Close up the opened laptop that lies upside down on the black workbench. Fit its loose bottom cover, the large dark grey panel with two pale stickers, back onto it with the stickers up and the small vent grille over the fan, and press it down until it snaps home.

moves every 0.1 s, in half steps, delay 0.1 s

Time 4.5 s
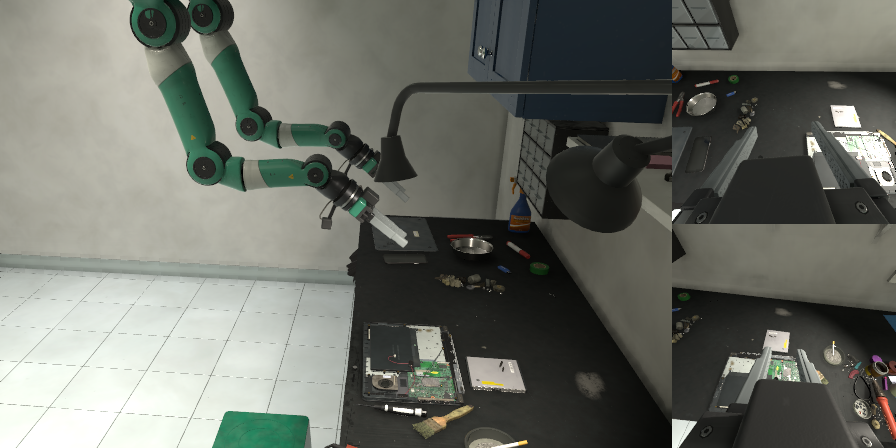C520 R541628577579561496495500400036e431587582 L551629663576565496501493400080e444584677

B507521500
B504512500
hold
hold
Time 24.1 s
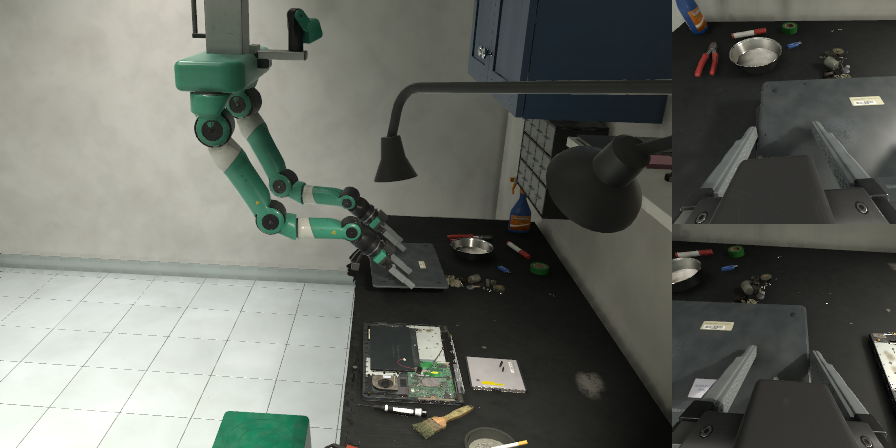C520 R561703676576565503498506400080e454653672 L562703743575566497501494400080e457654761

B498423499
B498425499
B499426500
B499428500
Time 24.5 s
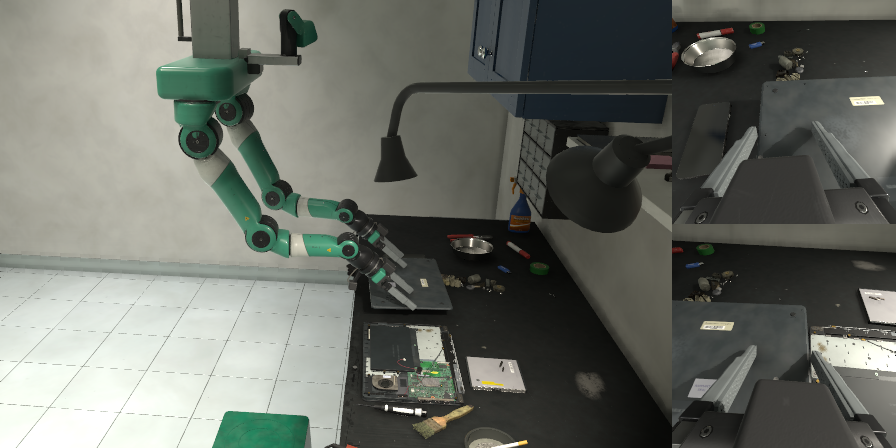C520 R558703643576565503498506400080e451653640 L559703710575566497501494400080e454654729

B498430499
B498432499
B498435500
B499439500
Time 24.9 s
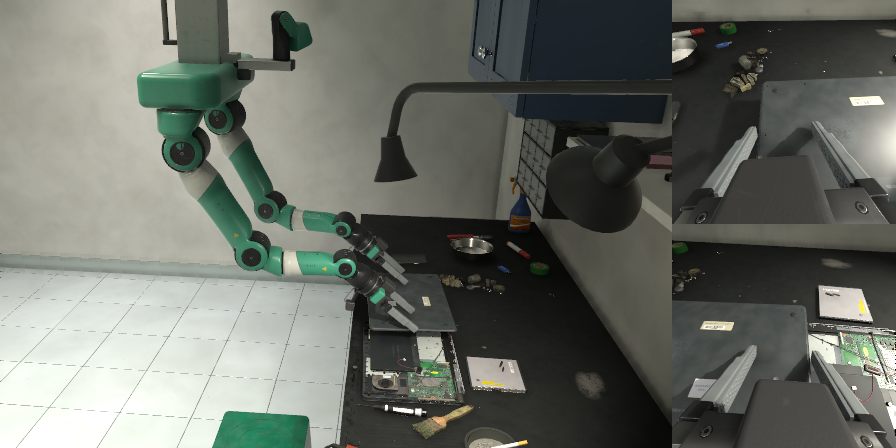C520 R556703614576565503498506400080e449653610 L556703680575566497501494400080e452654699

B499443499
R500500513 B499447499
B499451500
B499456500
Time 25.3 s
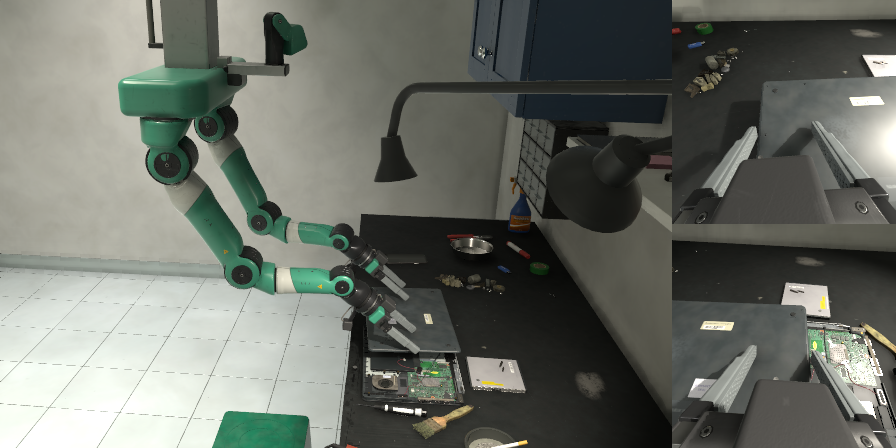C520 R554703589576565502498506400080e447653586 L554703656575566496500494400080e450654675

B499461500
B499466499
B499471500
B499476500
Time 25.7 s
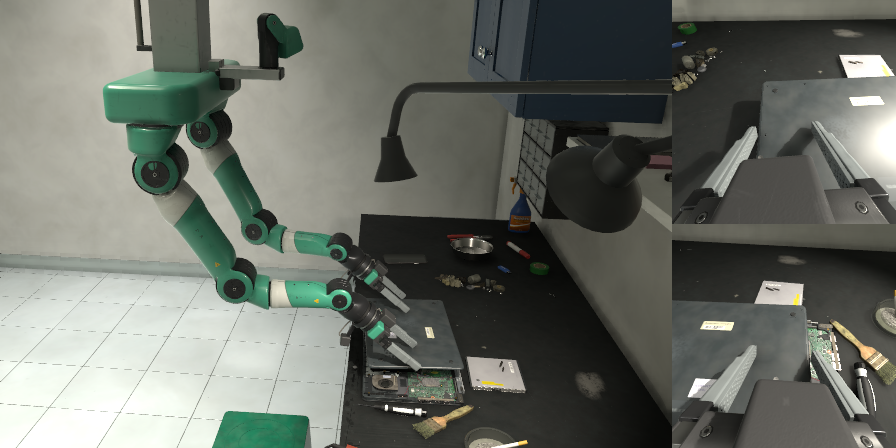C520 R552703572576565502498506400080e445653569 L553703639575566496500494400080e448654658

B499481500
B500487500
B500494500
hold
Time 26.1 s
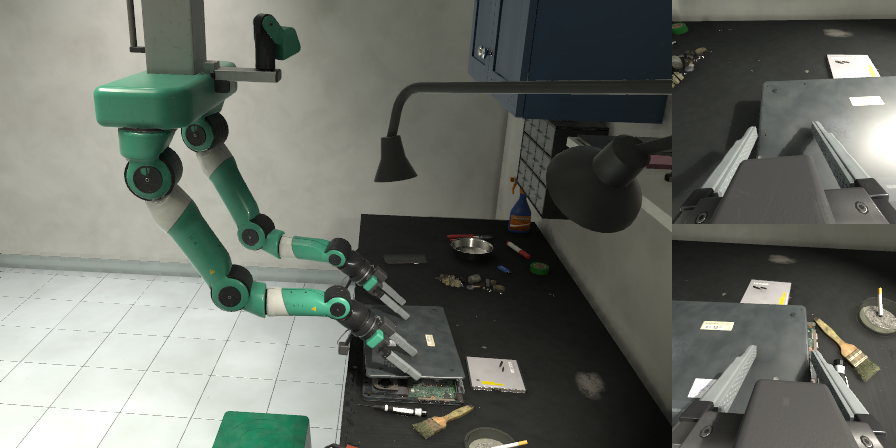C520 R551703563576565502498506400080e444653561 L552703630575566496500494400080e447654650

L501498492
hold
hold
hold
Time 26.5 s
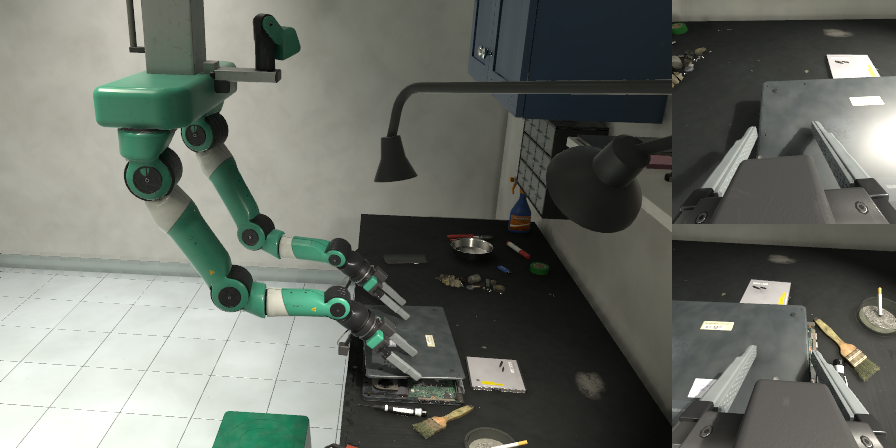C520 R551703564576565502498506400080e444653561 L552703631575566496500494400080e447654649

hold
R498506506502498501500 L502502482496504499500
R496510499502500501500 L502508475496506499500
R492520491502502501500 L504516468496508499500
R492526487503504499500 L504522463496508499500
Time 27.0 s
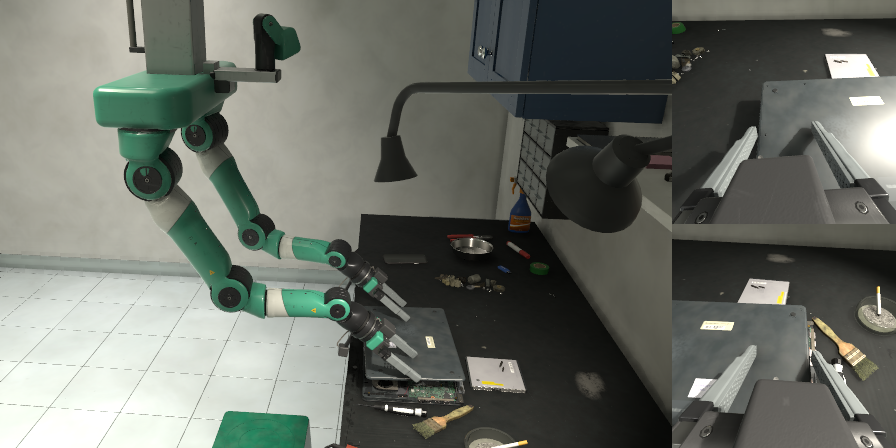C520 R551704563576566502497506400080e444653560 L552704629575566496499494400080e447654649

R492530487 L506526464498508499500
R493532489503502499500 L505528466496508499500
R496530494 L503526472
R497526501502500501500 L501524477
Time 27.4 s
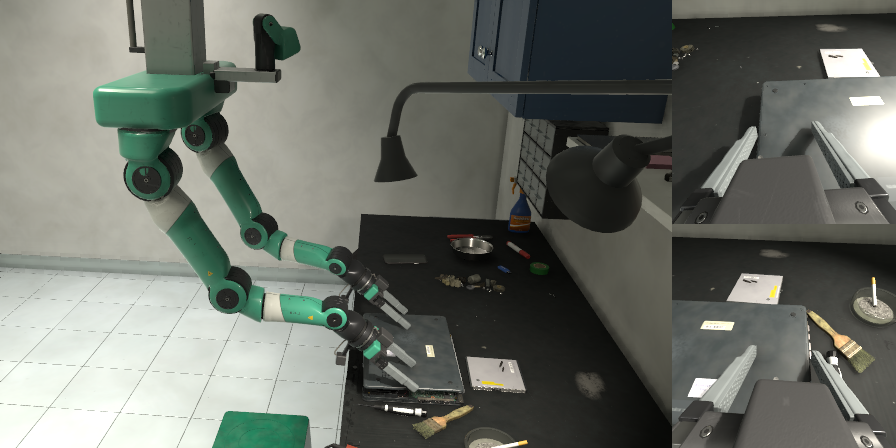C520 R550708559576565500495506400080e443653560 L553708626575565494497494400080e449652648

R498520506 L500518481
R499516508 L501512484
L501506485
R501506511
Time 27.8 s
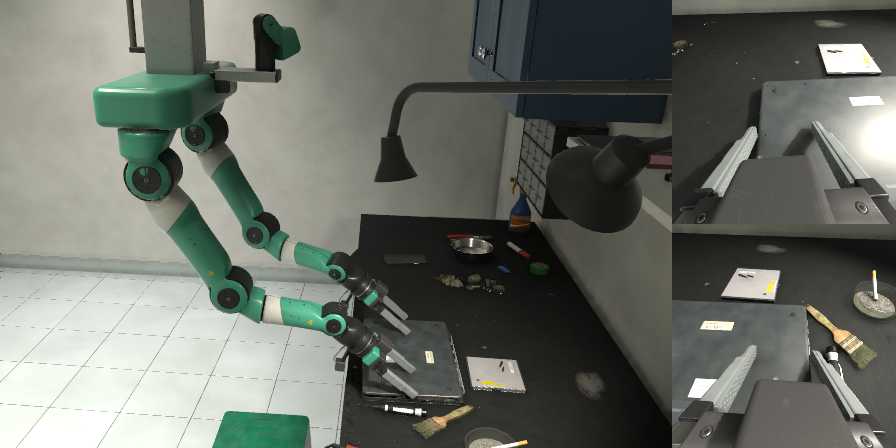C520 R549711558576565499494506400080e444653559 L553711625575565493496494400080e451652647

L500500487
hold
hold
hold
R501502511 L502498488
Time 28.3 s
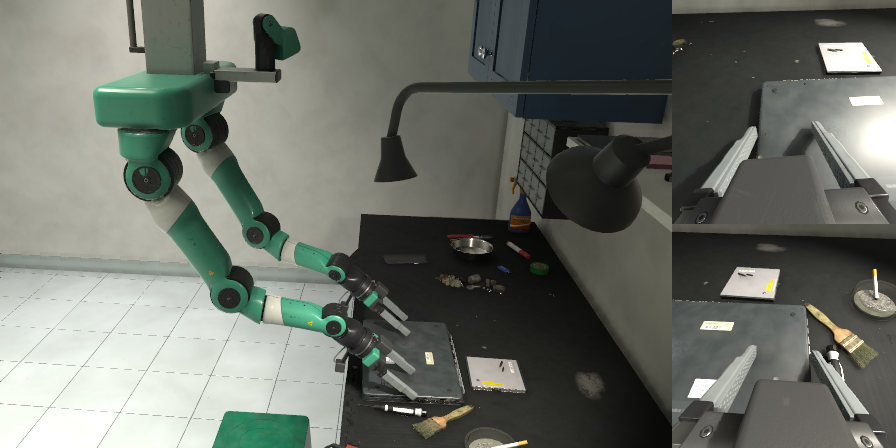C520 R549712558576565499494506400080e444652559 L552712625575565493496494400080e451651647

L504500489
R501504511
R503504511 L504500489498504499500
L502500488
R501502511
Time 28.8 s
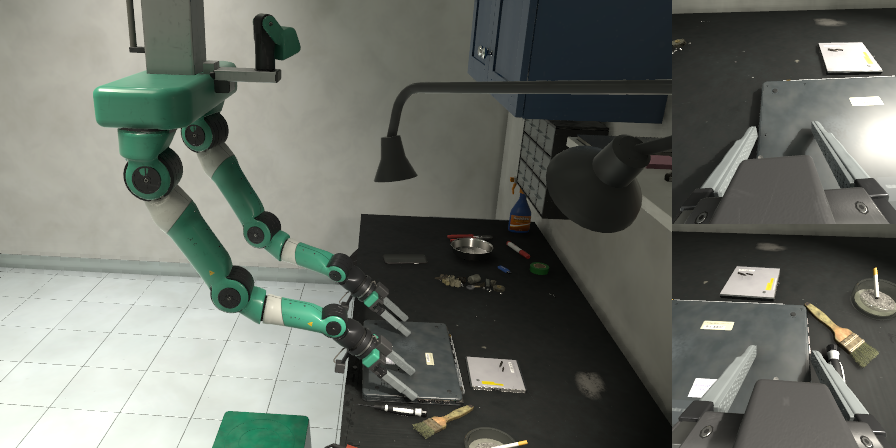C520 R549712558576565499494506400080e445652559 L553712625575565493496494400080e452651647

R500502506 L501498492
R502502501 L501498496
R501500496 L503498503
R501502490 L502498507
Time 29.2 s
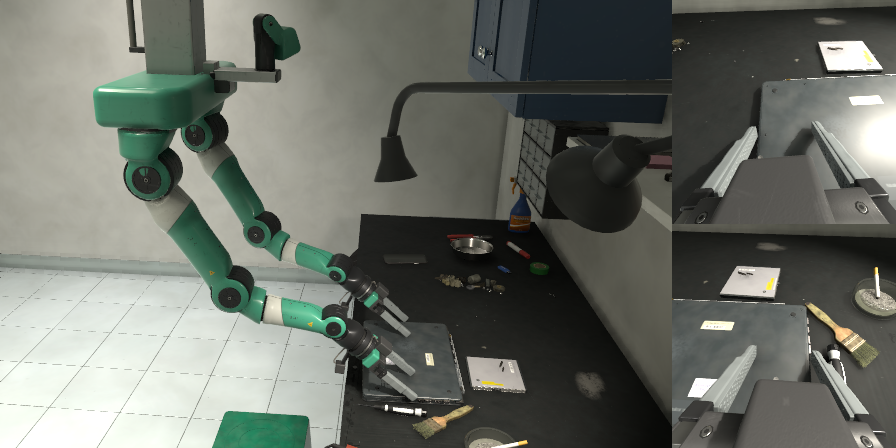C520 R549713558576565500494506400080e445652559 L553713625575566493495494400080e452651647

R499502489 L501500509
R497504491 L498504508
R495506496 L496506505
R496508499 L497506501
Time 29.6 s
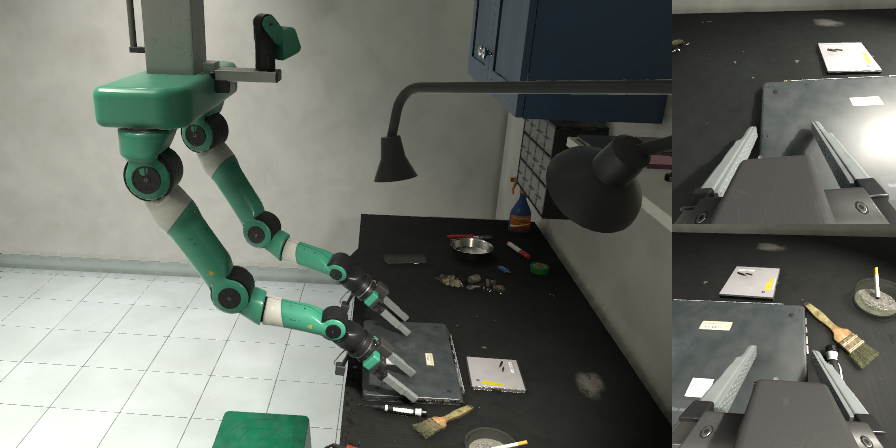C520 R549713557576565501495507400080e445652558 L553712626575565491494493400080e451651648

R496510501 L497508501
R494512500 L496508501
hold
hold
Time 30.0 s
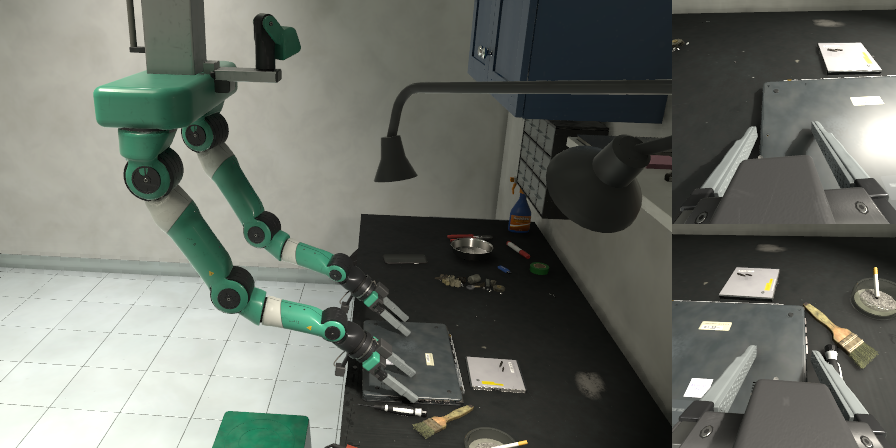C520 R549713557576565501495508400080e444652558 L553713626576565491494493400080e451651648

hold
R494508500 L495506503
R496506501 L497502501
R497502503 L498500499
R500500506 L501496496
R501500511 L501496490
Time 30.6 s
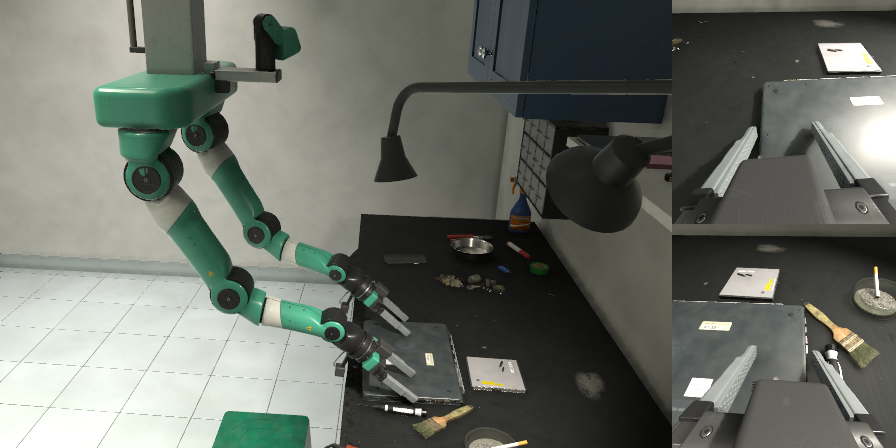C520 R549713557576565501495508400080e444652558 L553713626576565491494492400080e451652648

R502500513 L502496488
R500500513 L501498485
R501500511 L500498487
hold
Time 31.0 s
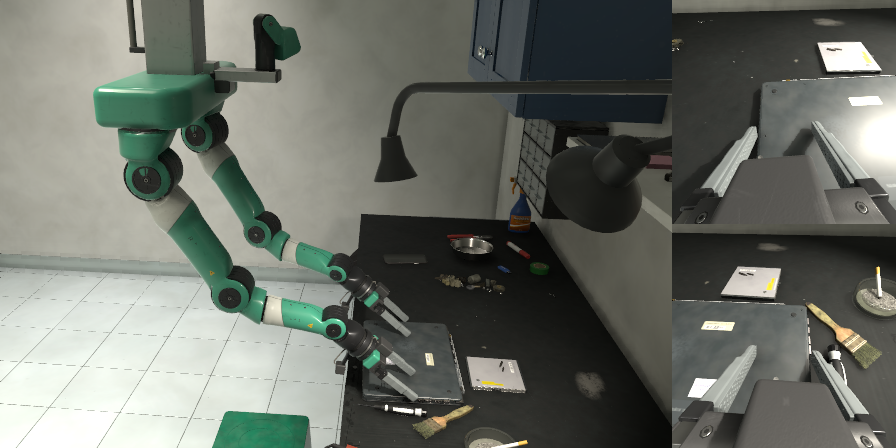C520 R549713558576565501494508400080e445652559 L553713625575565492495494400080e452651647

R501498511 L500496487
hold
L500494487
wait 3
L500496487
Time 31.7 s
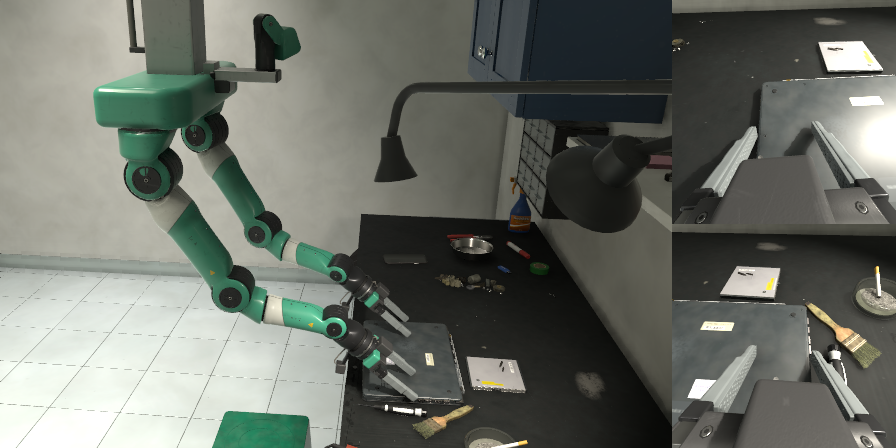C520 R550713558576565500494507400080e445652559 L553713625575566493495494400080e452651647

R499500508 L499498489
R499500504 L500498494
R498500499 L501498498
R499500496 L501498504
R499498489 L501496509
R500490487500500500500 L501488511498500499500
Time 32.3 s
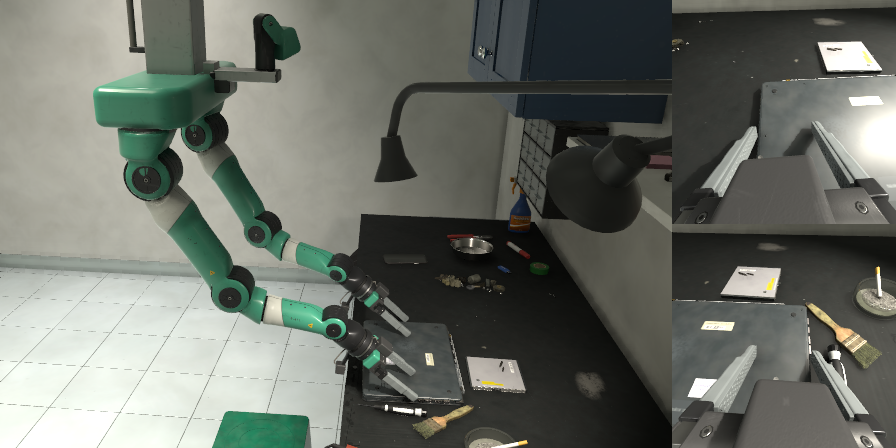C520 R549713558576565501495508400080e445652559 L553712625575565492494494400080e452651647

R497478489 L499478510
R488460492500500494500 L489462509499500496500
R472446495500500487500 L474446508499500489500
R446436497499500479500 L447434508499500479500
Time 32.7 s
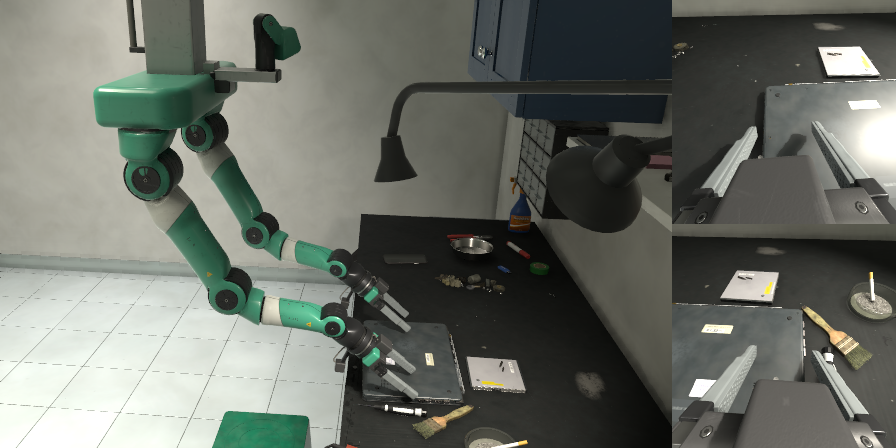C520 R549709556576564501495508400080e443653558 L553709627576564491494493400080e450652648

R424428500499500472500 L422428508497500470500
R400428503499500466500 L400430509497500463500
R391434504497500463500 L392436509497500463500
R414452505499500470500 L414452505499500470500
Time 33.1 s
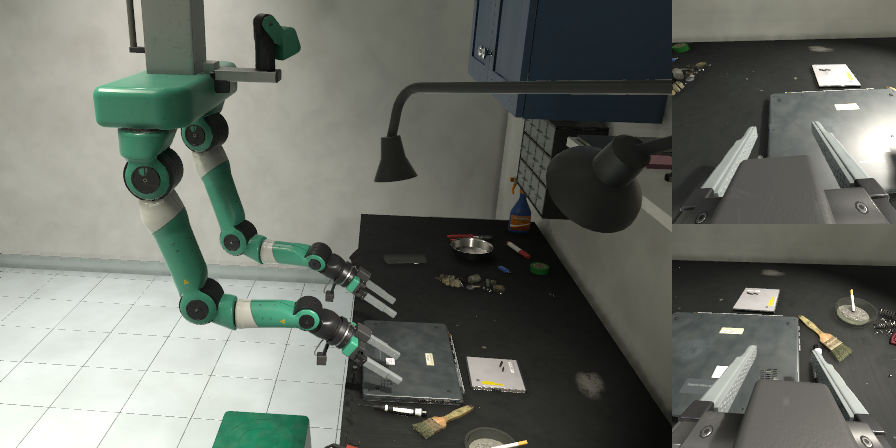C520 R537699556585553500496508400080e427660559 L541698628584553491493493400080e434659652

hold
R480486502
R496494501499500496500 L496494501499500496500
R498498499 L497498501
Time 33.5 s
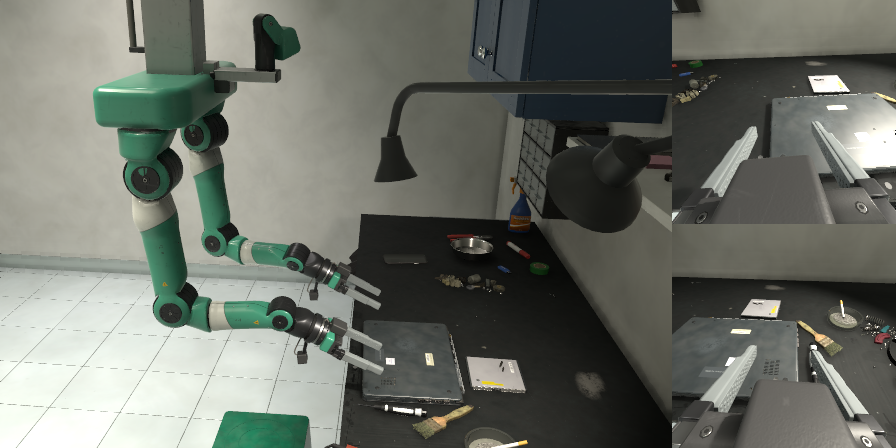C520 R529694557590544500496508400080e413662559 L533694629589544491493493400080e421662656

hold
hold
hold
hold
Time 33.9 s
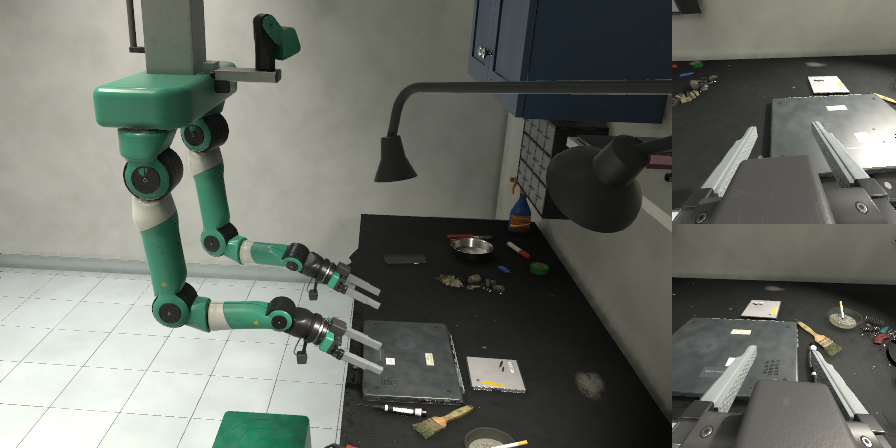C520 R529694557590544500496507400080e412662559 L533693629589544490493493401080e420662656

hold
hold
hold
hold
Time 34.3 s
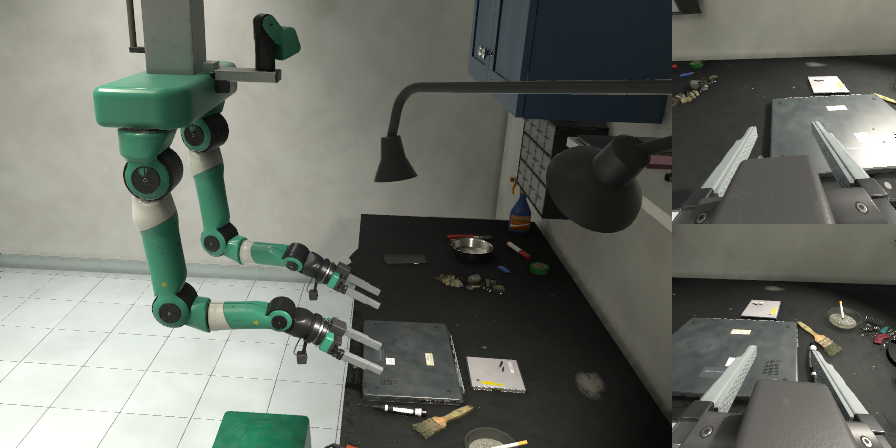C520 R529694557590544500496507400080e412662559 L533694629589544490493493401080e420662656

hold
hold
hold
hold
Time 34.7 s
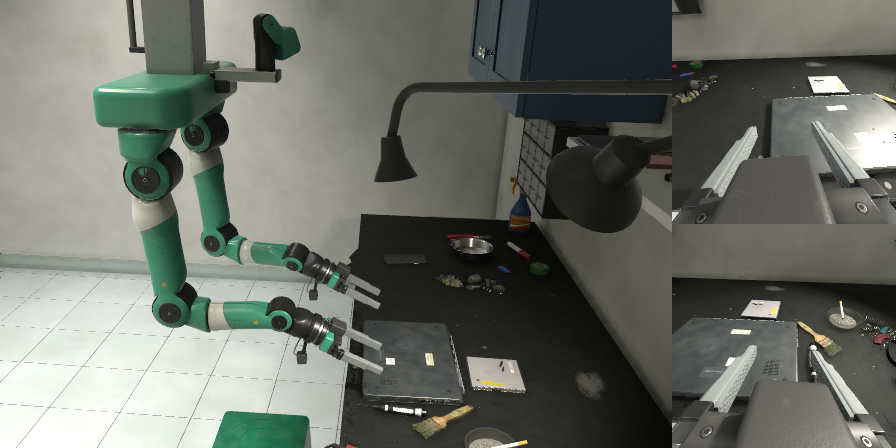C520 R529694557590544500496507400080e412662559 L533694629589544490493493401080e420662656

done
